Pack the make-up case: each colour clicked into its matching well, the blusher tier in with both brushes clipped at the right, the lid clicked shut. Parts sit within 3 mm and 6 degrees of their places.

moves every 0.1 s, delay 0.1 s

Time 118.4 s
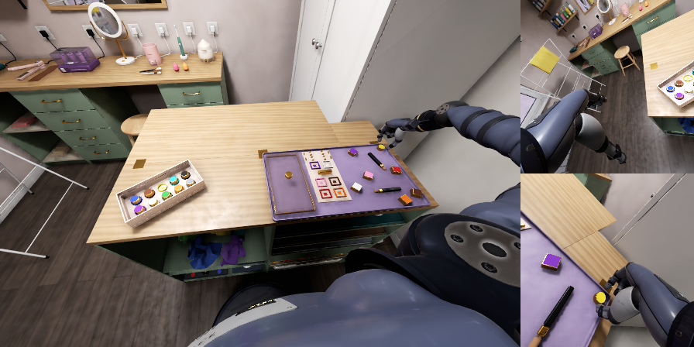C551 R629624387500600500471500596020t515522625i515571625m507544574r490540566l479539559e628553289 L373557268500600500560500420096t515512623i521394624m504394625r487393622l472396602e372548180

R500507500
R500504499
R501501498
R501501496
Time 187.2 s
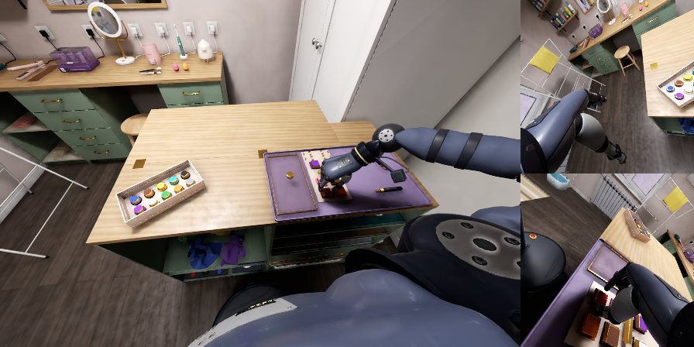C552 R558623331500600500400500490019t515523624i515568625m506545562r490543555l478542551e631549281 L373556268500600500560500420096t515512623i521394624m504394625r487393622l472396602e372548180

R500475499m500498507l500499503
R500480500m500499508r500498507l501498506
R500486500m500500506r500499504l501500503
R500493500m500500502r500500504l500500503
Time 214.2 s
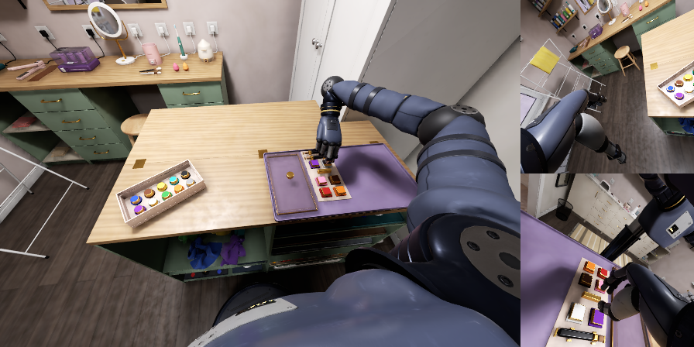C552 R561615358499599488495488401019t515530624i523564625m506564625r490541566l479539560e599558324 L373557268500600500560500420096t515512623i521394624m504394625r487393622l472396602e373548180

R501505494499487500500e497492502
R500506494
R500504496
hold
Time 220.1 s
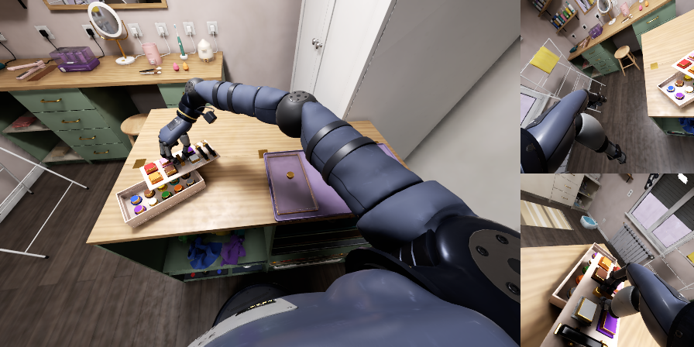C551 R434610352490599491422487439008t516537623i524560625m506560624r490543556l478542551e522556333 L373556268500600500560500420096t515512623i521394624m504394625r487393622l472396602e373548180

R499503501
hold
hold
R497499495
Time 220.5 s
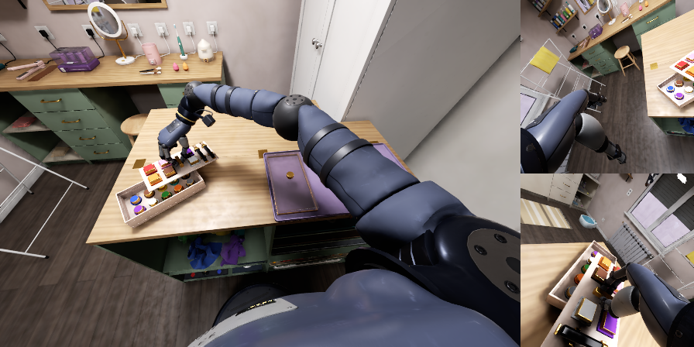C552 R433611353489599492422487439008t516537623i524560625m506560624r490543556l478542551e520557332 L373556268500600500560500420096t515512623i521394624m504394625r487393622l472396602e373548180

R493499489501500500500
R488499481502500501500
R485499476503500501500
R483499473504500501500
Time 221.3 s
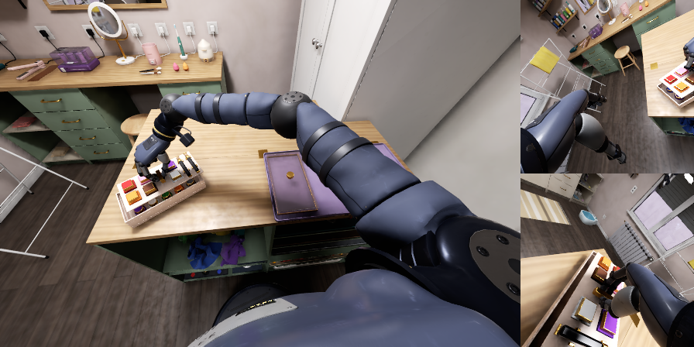C551 R421612335488599500422491438008t516537623i524560625m506560624r490543556l478542551e518555331 L373556268500600500560500420096t515512623i521394624m504394625r487393622l472396602e373548180

R498508494504500501500e501497500 Le500500500
R501508499e503501500
R501507500e501504500 Le499503502
R499503500
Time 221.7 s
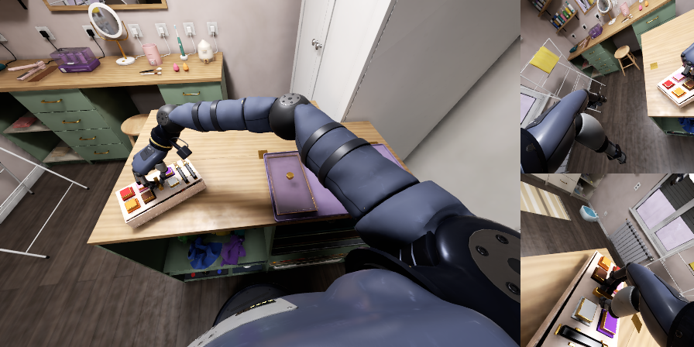C552 R420617333487599504422492438008t516537623i524560625m506560624r490543556l478542551e518556331 L373558268500600500560500420096t515512623i521394624m504394625r487393622l472396602e373549179

R499502499
R498499499500500501500
R499501498
R499501498499500502500
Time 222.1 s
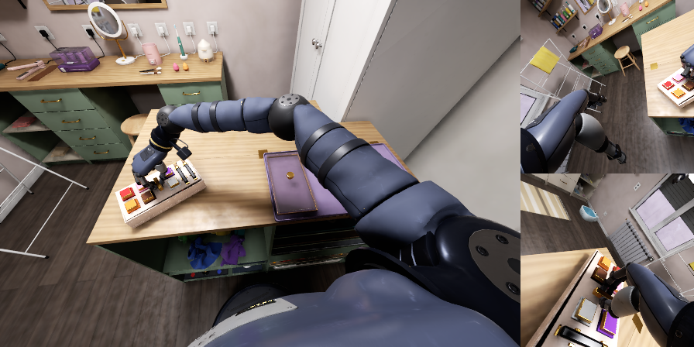C552 R419617333487599504422492438008t516537624i524559625m506560624r490543556l478542551e518556331 L373557268500600500560500420096t515512623i521394624m504394625r487393622l472396602e372548180

R499502499498500502500
R501501497
R502500495
R502499496500500501500
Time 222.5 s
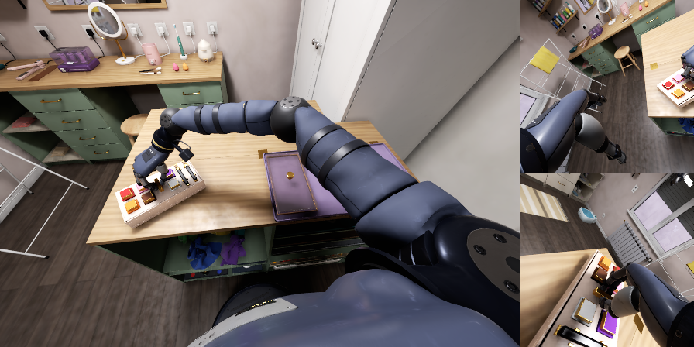C552 R420618332485599502422489438008t516537624i524559625m506559624r490543556l478542551e520558332 L373557268500600500560500420096t515512623i521394624m504394625r487393622l472396602e373548180

R501499497
hold
hold
R499501498498500499500
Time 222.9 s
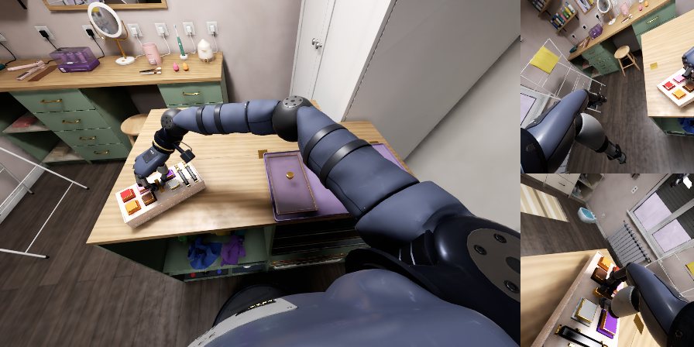C552 R420618332484599502422489438008t516537624i524559625m506559624r490543556l478542551e520558332 L373557268500600500560500420096t515512623i521394624m504394625r487393622l472396602e372548180

R498503498496500497500t501514495
R498504499496500496500
R497504500496500497500
R498503501497500498500
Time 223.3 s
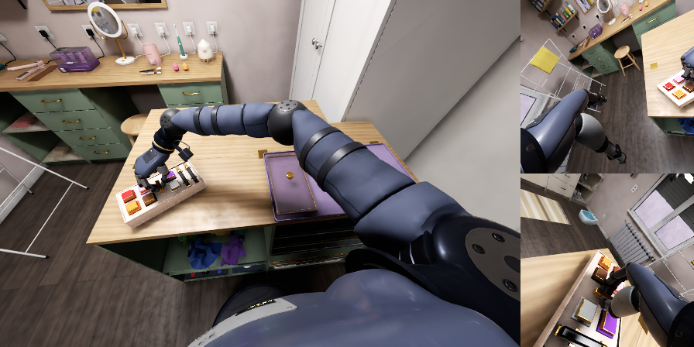C552 R420619332488599498421489439007t516537624i524559625m506559624r490543556l478542551e518559331 L373557268500600500560500420096t515512623i521394624m504394625r487393622l472396602e372548180

R499502500
R499502499
hold
hold
hold
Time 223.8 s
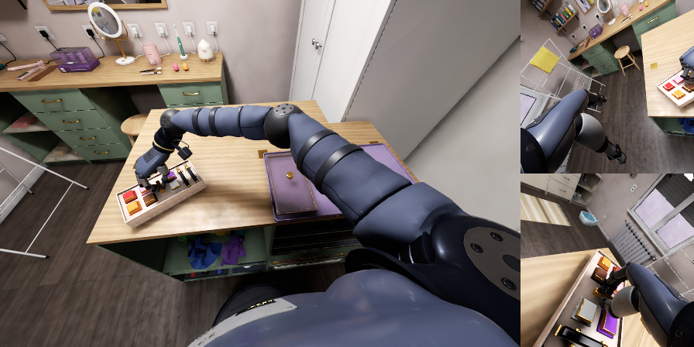C552 R419620333489599496421489439009t515536624i524559625m507560625r490543556l478542551e515561330 L373557268500600500560500420096t515512623i521394624m504394625r487393622l472396602e372548180

Rt501510497i499496499m500496499
Rt500504499i500499500m500499500
Rt500499500i500501500m500501500
Rt500498500i500502500m500502500
hold
Ri500500499m500500499
R500500500t500501500i500499500m500499500
R500497500
R500493500
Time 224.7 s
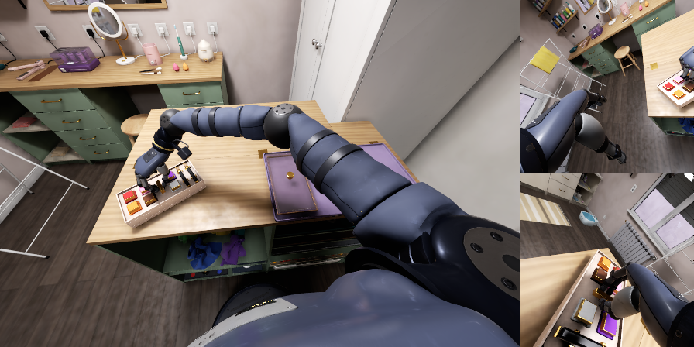C551 R419620332489599496421489439012t515534624i524560625m507560624r490543556l478542551e515560330 L373557268500600500560500420096t515512623i521394624m504394625r487393622l472396602e372548180

R501487500
R503480500500499500500t501501499i500501500m500502500
R515475502500495500500t500499499i500502500r500500501l500500501e511484507
R530475504500492499500t500495500i500504500m500504500r500499502e523481511
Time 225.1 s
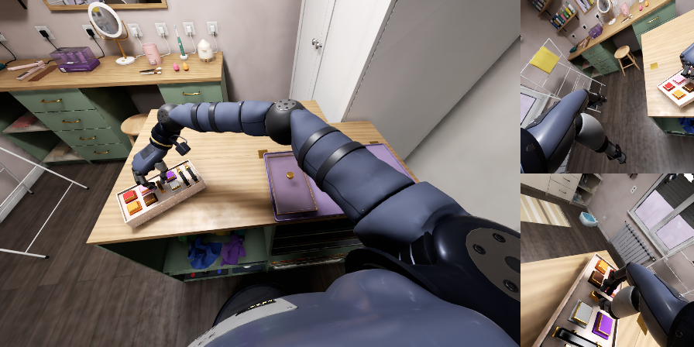C552 R420615332490599496422489439011t515534624i524560625m507561625r490543556l478542551e517558330 L373557268500600500560500420096t515512623i521394624m504394625r487393622l472396602e373548180

R542482507501491499500r500498506l501498505e533486514
R549491507501490498500t500495501i500504501m500504501r500499504l500499504e538494513
R552497507500489498500l500499502e538497510
R552499507500489498500t500496500i500504500m500503500r500500502l501498503e539497508
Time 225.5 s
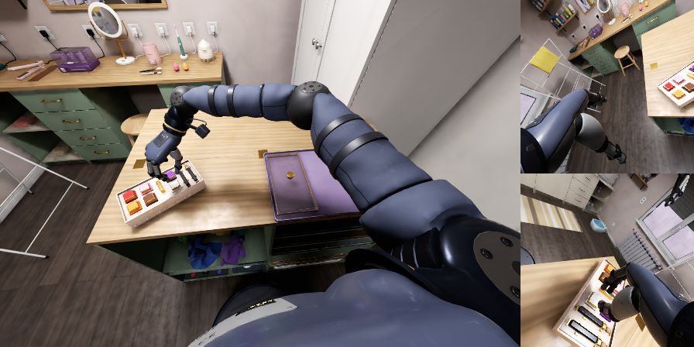C552 R439607335492600496432492427022t515529624i524565625m507566625r490541561l478540556e534551337 L373557268500600500560500420096t515512623i521394624m504394625r487393622l472396602e372549180

R552500506500490498500m500502500e540498506
R552500506500490498500t500497500i500503500m500503500r500500502e538498504
R552500507501489498500r500500502l500500501e536499502
R552500507501489499500t500497500i500502500m500503500r500500502e537499500
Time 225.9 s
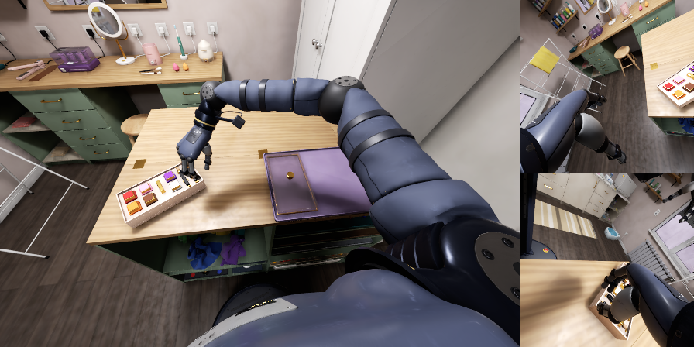C551 R459607337494600496442493419028t515526624i524568625m507568625r490541563l479538558e547551339 L373557268500600500560500420096t515512623i521394624m504394625r487393622l472396602e373548180

R552500506500489499500i500502500r500500502l500501501e537498498
R553501506500489498500t500497500i500503500m500503500e534499497
R552501507501489498500m500502500e534499495
R552500507501490498500t500497500i500503500m500502500e532496494
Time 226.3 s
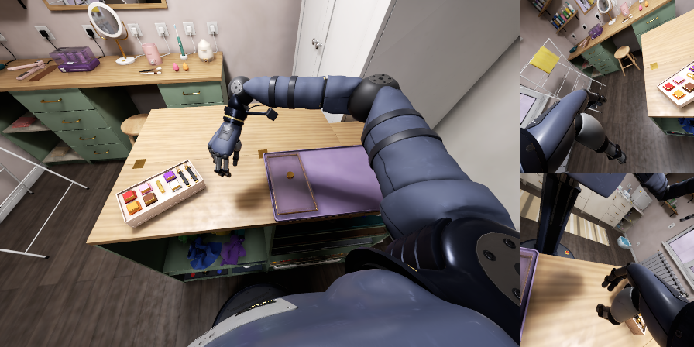C552 R485607341496600497458496410035t515522624i524572625m507572625r490541566l479539559e567550337 L373556268500600500560500420096t515512623i521394624m504394625r487393622l472396602e372548180

R553500507501490498500
R552501507501489498500t500497500i500502500m500503500
R552503506501489499500m500502500
R550504506501490499500i500501500e529500489
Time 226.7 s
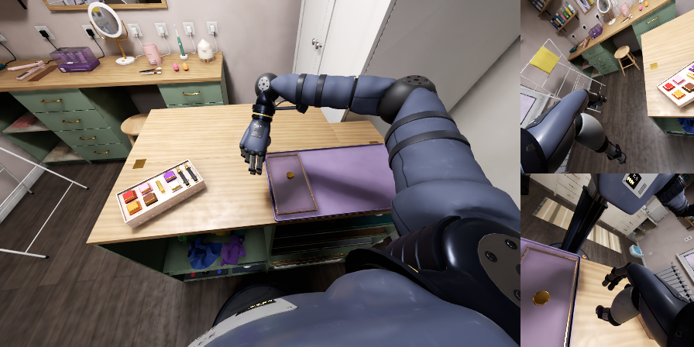C551 R507607344498600499472498404040t515519624i524574625m507575625r490541566l479539559e581550333 L373556268500600500560500420096t515512623i521394624m504394625r487393622l472396602e372548180

R544506506501491498500i500501500e523497490
R535509505501493498500
R521510502500496499500
R510509501
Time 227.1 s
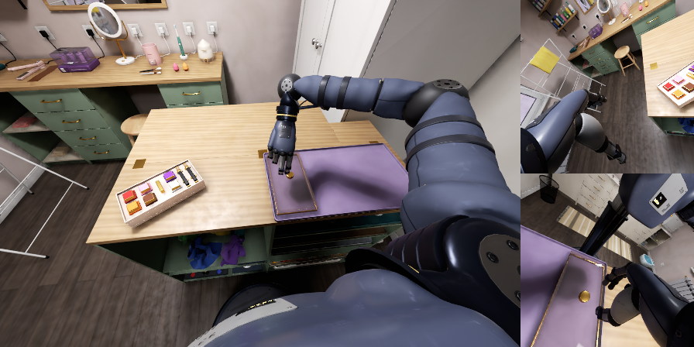C551 R524610346499600500483500401042t515519624i524575625m507575625r490541566l479539559e590550330 L373556268500600500560500420096t515512623i521394624m504394625r487393622l472396602e372548180

R504506501
hold
hold
hold
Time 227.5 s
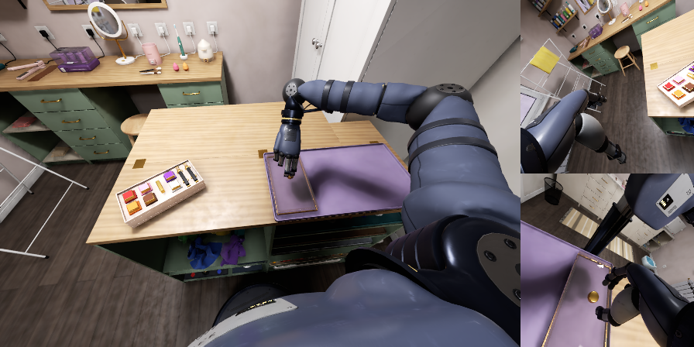C551 R526612346500600500484500401042t515519624i524575625m507575625r490541566l479539559e590550329 L373556268500600500560500420096t515512623i521394624m504394625r487393622l472396602e372548180

R502503499
R505508498
R506514498
R504517499
R502516500
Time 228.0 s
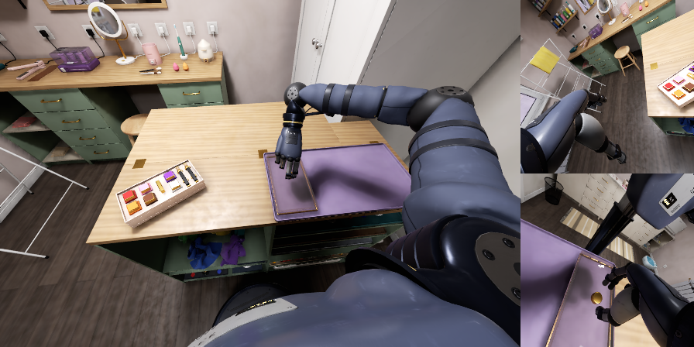C551 R528616345500600500484500401042t515519624i524575625m507575625r490541566l479539559e591553329 L373556268500600500560500420096t515512623i521394624m504394625r487393622l472396602e372548180

R500513500t500504500i500496500m500496500
R500510500t500505500i500495500m500495500
R500506500i500495500m500495500
Rt500504500i500495500m500495500
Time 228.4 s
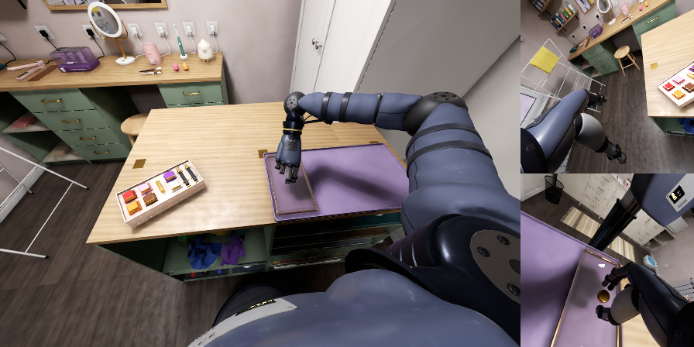C552 R528621345500600500484500401035t515522624i524572625m507572625r490541566l479539559e591554329 L373556268500600500560500420096t515512623i521394624m504394625r487393622l472396602e372548180

R500501500t500503500i500495500m500495500
Rt500503500i500495500m500495500
Rt500504500i500495500m500495500
Rt500504500i500495500m500495500
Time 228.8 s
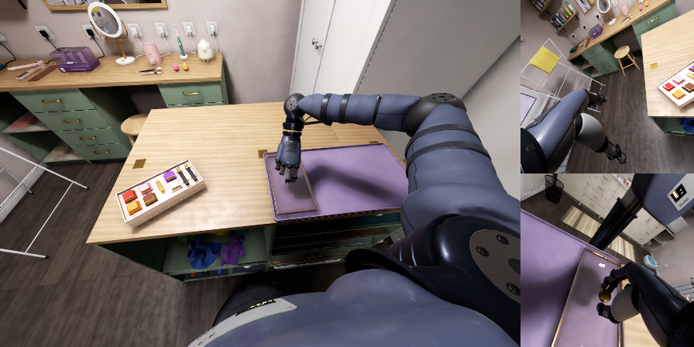C551 R528622345500600500484500401024t515526624i524565626m507565625r490541566l479539559e591555329 L373556268500600500560500420096t515512623i521394624m504394625r487393622l472396602e372548180

Rt500504500i500494500m499500500
Rt500503499i499498499m500498499
Rt501509497i499496498m500495497r500500498l500500498
Rm500495498r500500497l501500497
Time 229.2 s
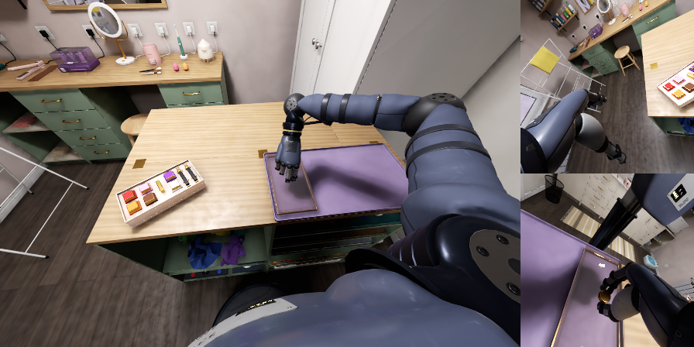C551 R528622345500600500484500401021t515528624i524563626m506563625r490541566l479539559e591555329 L373556268500600500560500420096t515512623i521394624m504394625r487393622l472396602e372548180

R500497500t501510497i499494498r500500497
R500492499500501500500t501511497m499495498r500500497l501501497
R500483499r500500497e503490499
R499475500500502500500m500494498r500500497l500500498
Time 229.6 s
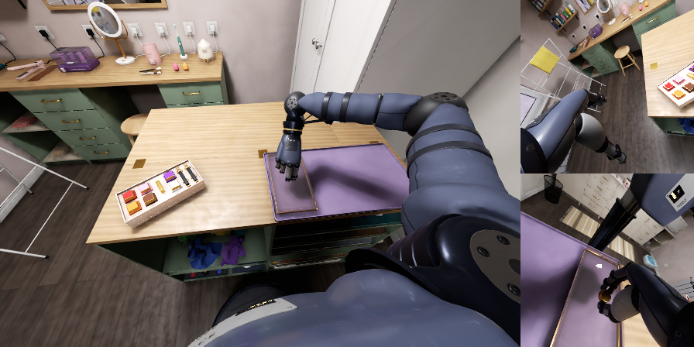C552 R528620345500600500483500401019t515529624i524563625m506563625r490541562l479540555e591554329 L373556268500600500560500420096t515512623i521394624m504394625r487393622l472396602e372548180

R491465501500507500500t501512497i499493498r500500497l500500498
R482460501500512500500t501514497i499492498m500494498l500500498
R468464502500514500500t501516496m500493498r500501497l500501498
R456474503500515500500i498492497m500493497e478487510
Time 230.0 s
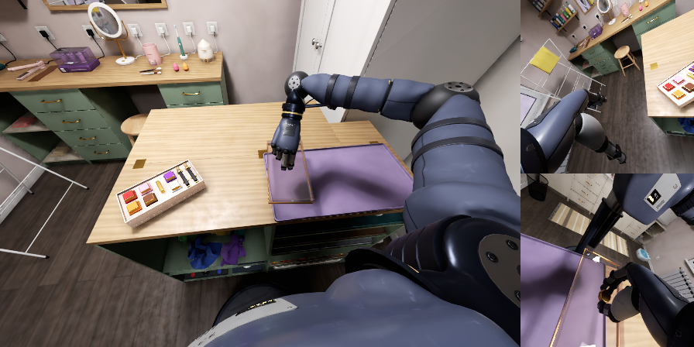C552 R523605346500600500471500404018t515529624i524562625m506562625r490541559l479540553e591549329 L373557268500600500560500420096t515512623i521394624m504394625r487393622l472396602e372548180

R449486504500515500500t501516495i498490497m500491497l500501499
R447494504500515500500r499501499l500501499
R446498504500515500500
R447499504500516501500e466496510
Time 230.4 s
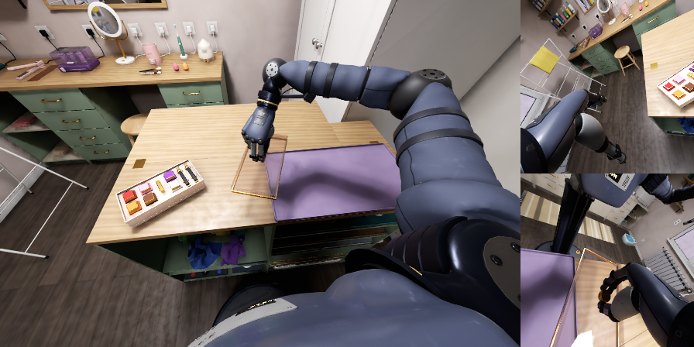C552 R498599348501600500448500415018t515529624i524562625m507562626r490542556l478542551e576546335 L373556268500600500560500420096t515512623i521394624m504394625r487393622l472396602e372548180

R447499504500516501500
R446499504501515501500
R446500504501515501500
R446501504501515500500e461497503
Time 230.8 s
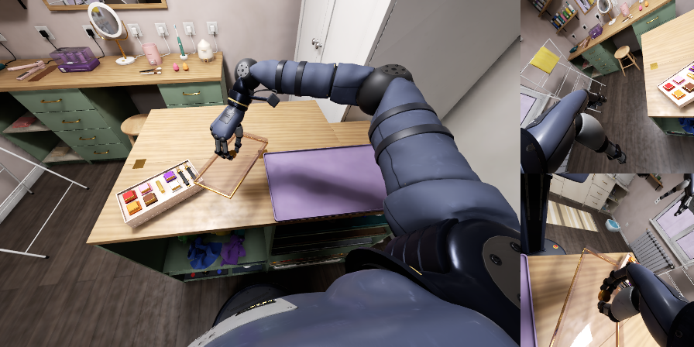C552 R474599349500600500429500429018t515529624i524562625m507562626r490542556l478542551e560545338 L373556268500600500560500420096t515512623i521394624m504394625r487393622l472396602e372548180

R446500504501515500500e459496501
R446500504501515501500e459498499
R446501504501515501500e459498496
R448503504500515501500e458499494
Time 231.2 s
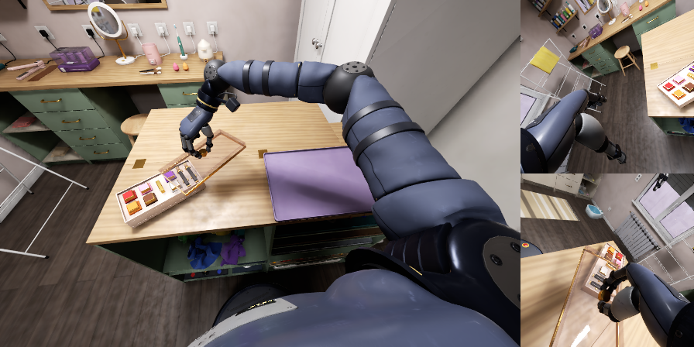C552 R450600351500600500415500447018t515529624i524562625m507562626r490542556l478542551e541544338 L373556268500600500560500420096t515512623i521394624m504394625r487393622l472396602e372548180

R454505504500514501500
R463509503501511500500
R477510502501507500500
R489509502
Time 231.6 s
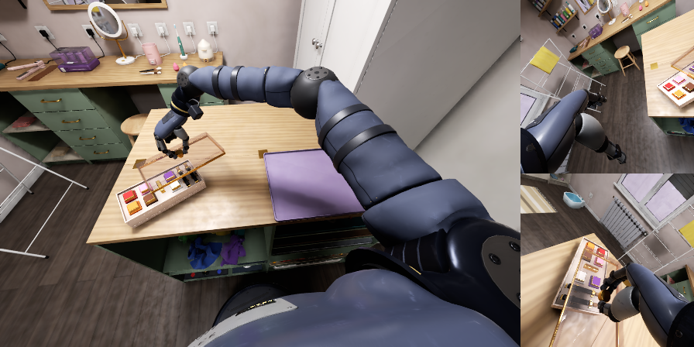C552 R435602352501600499408500460018t515529624i524562625m507562626r490542556l478542551e529545335 L373557268500600500560500420096t515512623i521394624m504394625r487393622l472396602e373548180

R497505502
hold
R501500500
hold
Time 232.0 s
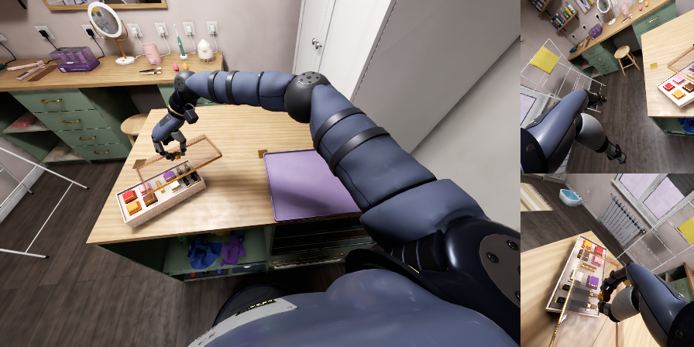C552 R433604353500600500408500462018t515529624i524562625m507562626r490542556l478542551e526547334 L373556268500600500560500420096t515512623i521394624m504394625r487393622l472396602e372548180

R500500499
R496499494501500501500
R492499488
R488499479501500500500
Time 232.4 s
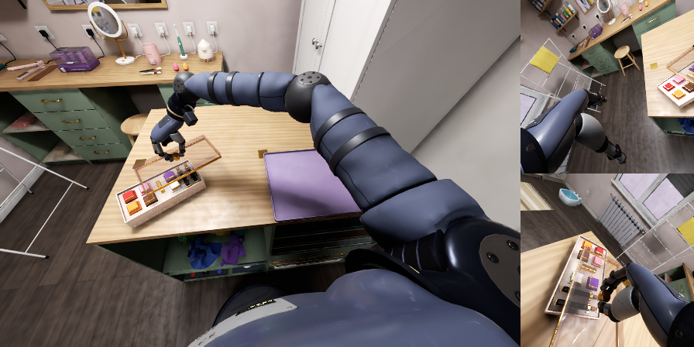C552 R431605350499600500408499462018t515529624i524562625m507562626r490542556l478542551e526547334 L373556268500600500560500420096t515512623i521394624m504394625r487393622l472396602e372548180

R484499473502500500500
R482499470502500501500e490490496
R481500470502500501500e489489494
R482504471
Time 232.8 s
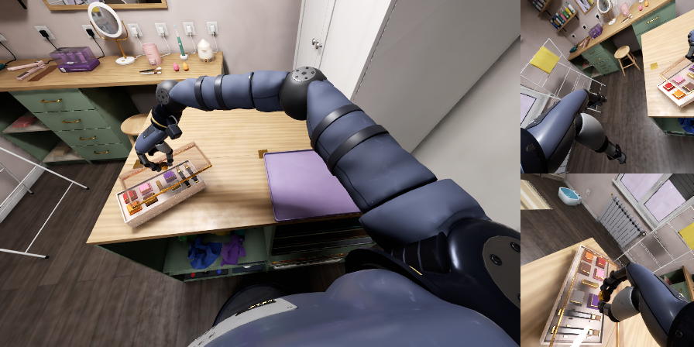C551 R424605338499600503408500462018t515529624i524562625m507562626r490542556l478542551e522543332 L373557268500600500560500420096t515512623i521394624m504394625r487393622l472396602e372548180

R485508475502500501500
R492511483502500501500
R498511492502500501500
R501510498
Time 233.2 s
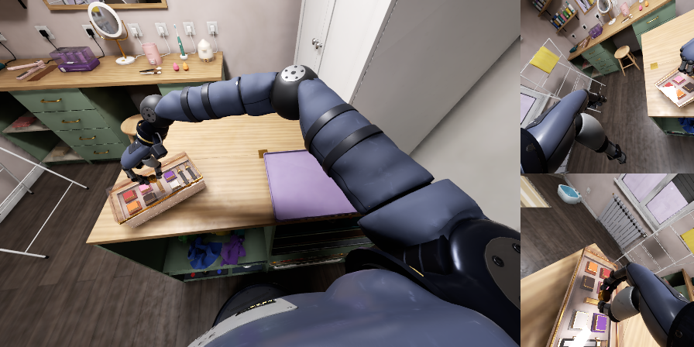C551 R419609330498600506408500462018t515529624i524562625m507562626r490542556l478542551e518543331 L373556268500600500560500420096t515512623i521394624m504394625r487393622l472396602e373548180

R501509500499501500500
R500508501497500500500t502517495i499491497m499491496r500501499
R500505502496500500500
R503504503
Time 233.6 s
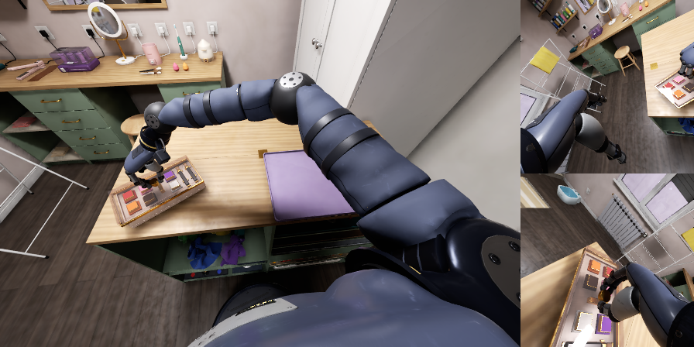C551 R419612331497600503407499462018t515529624i525562625m506561625r490543556l478542551e518547331 L373556268500600500560500420096t515512623i521394624m504394625r487393622l472396602e372548180

R504504505
R503504506499500499500
R500504506499500498500
R498504506499500498500
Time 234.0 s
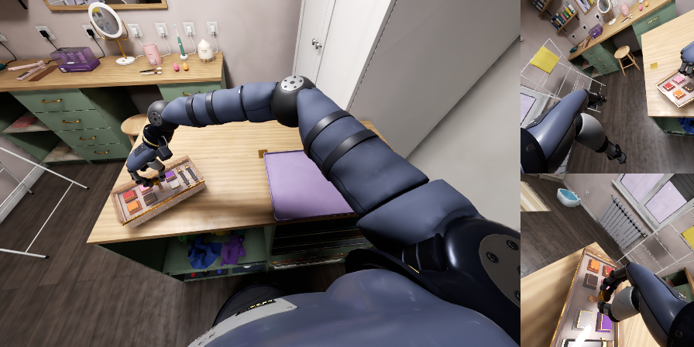C551 R420612332498600501407499462018t516529624i525562625m506561625r490543556l478542551e518548332 L373556268500600500560500420096t515512623i521394624m504394625r487393622l472396602e372549180

R498505505498500498500
R498503502
R500499499
R500500498e499495499
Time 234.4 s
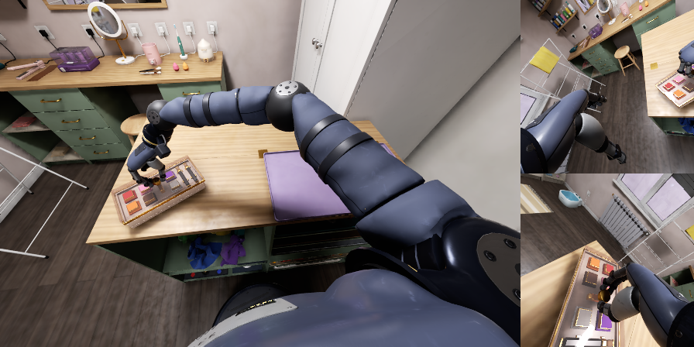C552 R419613333500600499407500462018t515529624i525562625m506561625r490543556l478542551e517549331 L373556268500600500560500420096t515512623i521394624m504394625r487393622l472396602e372548180

R500502499 Le501498499
hold
R500502500
hold
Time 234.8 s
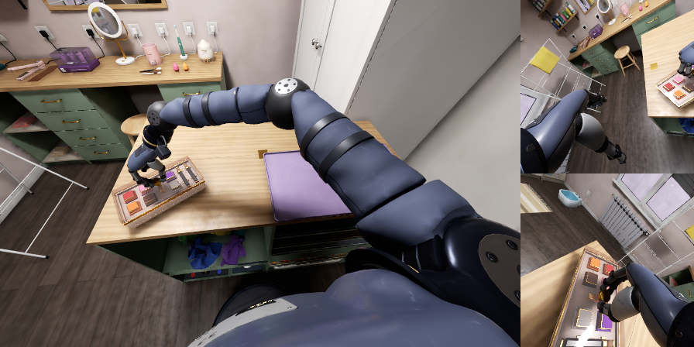C551 R419614333500600499407500462018t515529624i525562625m506561625r490543556l478542551e516548330 L373557268500600500560500420096t515512623i521394624m504394625r487393622l472396602e372548180

hold
R500505500
R500508500t502517495m500493497
R500510500
R500512500
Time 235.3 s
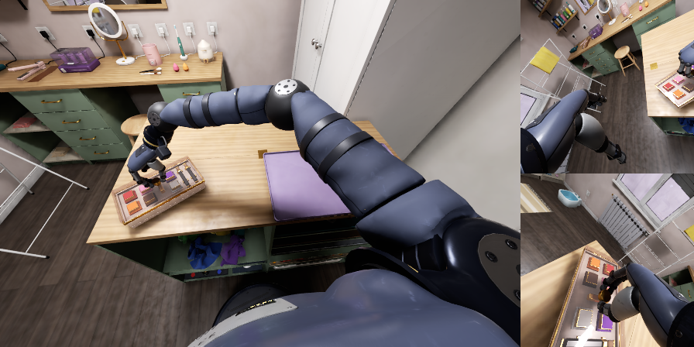C551 R419614333499600499407499462018t515528624i525561625m506561624r490543556l478542551e515549331 L373556268500600501560501420096t515512623i521394624m504394625r487393622l472396602e372548180

R500513500
R500514500
R500515500
hold
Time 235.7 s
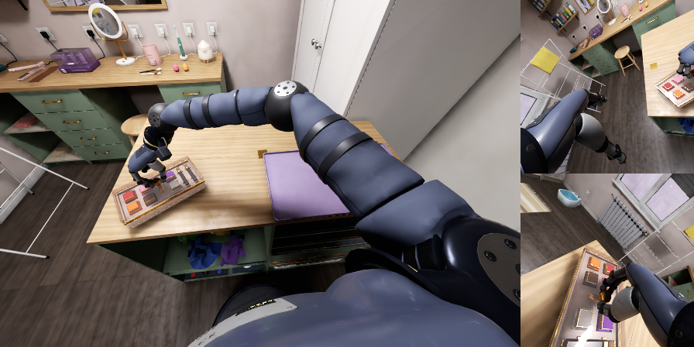C551 R418615333499600500407499463018t515528624i525561625m506560624r490543556l478542551e515550331 L373556268500600501560501420096t515512623i521394624m504394625r487393622l472396602e372548180

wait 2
R500510500
R501507500t501514497i498495499m500495499
R500505500t500505499i499498499m500498499
R500502500t500499500i500501500m500501500
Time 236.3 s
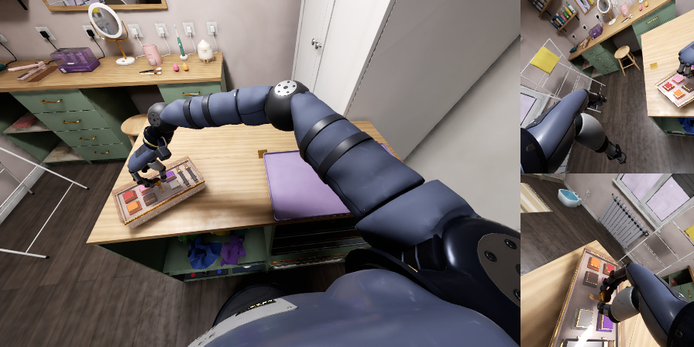C551 R419614333500600499407500462019t515527624i524561625m506561624r490543556l478542551e516549331 L373556268500600500560500420096t515512623i521394624m504394625r487393622l472396602e372548180

R501498500t500498500i501502500m500502500
R501493500t500497500i501503500m500503500
R500487500t500496500i500504500m500504500
R500482500t500495500i500508500m500509500r500498504l500498504
